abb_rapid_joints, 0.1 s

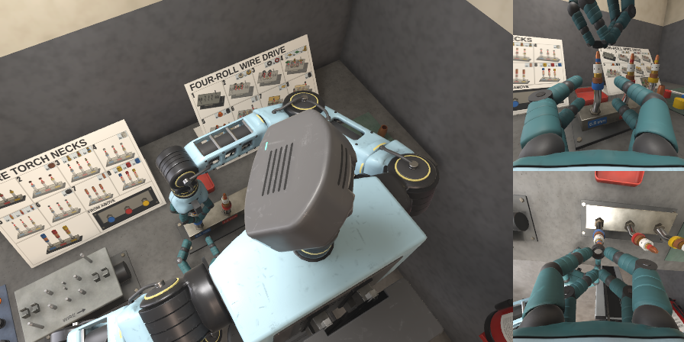R joints 79 -6 -84 91 -101 97 0, 336 125 206, 0 0 -100, 9 -100 0, 14, tips 18 -15 130, 19 15 131, -19 6 130, -19 -5 130. L joints 29 55 -121 112 -101 -91 -141, 290 151 120, 90 -38 22, -39 -92 0, 42, tips 19 29 131, 19 -30 132, -19 -29 131, -19 29 131. Torso joints 780. Base. Camera -88 165 1079, 45 -23 -86, -49 -87 -2
T_ROB_R: MoveAbsJ [78.9,-5.9,-84.1,90.9,-101.2,97.2,0.4], vmax, fine, tool0;
T_ROB_R: g_MoveTo 13.9;
T_ROB_R: Set_thumb [18.4,-15.2,130.3];
T_ROB_R: Set_index [18.6,15.0,130.6];
T_ROB_R: Set_middle [-18.6,5.7,130.4];
T_ROB_R: Set_ring [-18.6,-5.5,130.3];
T_ROB_L: MoveAbsJ [29.2,55.3,-120.7,111.6,-101.2,-91.4,-140.8], vmax, fine, tool0;
T_ROB_L: g_MoveTo 42.2;
T_ROB_L: Set_thumb [18.6,28.8,131.1];
T_ROB_L: Set_index [18.6,-29.6,131.5];
T_ROB_L: Set_middle [-18.6,-28.6,131.4];
T_ROB_L: Set_ring [-18.6,28.9,131.1];
Set_torso [779.7];
Set_base [0.0,0.0,0.0];

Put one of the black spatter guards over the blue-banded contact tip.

T_ROB_R: MoveAbsJ [78.8,-5.7,-84.2,90.9,-101.3,97.1,0.2], vmax, fine, tool0;
T_ROB_R: g_MoveTo 0.0;
T_ROB_R: Set_thumb [18.4,-7.1,127.6];
T_ROB_R: Set_index [18.6,1.5,125.8];
T_ROB_R: Set_middle [-18.6,-7.4,124.0];
T_ROB_R: Set_ring [-18.6,7.6,123.9];
T_ROB_L: g_MoveTo 41.9;
T_ROB_L: Set_index [18.6,-29.2,131.5];
T_ROB_L: Set_middle [-18.6,-28.4,131.1];
T_ROB_L: Set_ring [-18.6,29.2,131.1];
Set_base [-0.1,0.0,0.0];
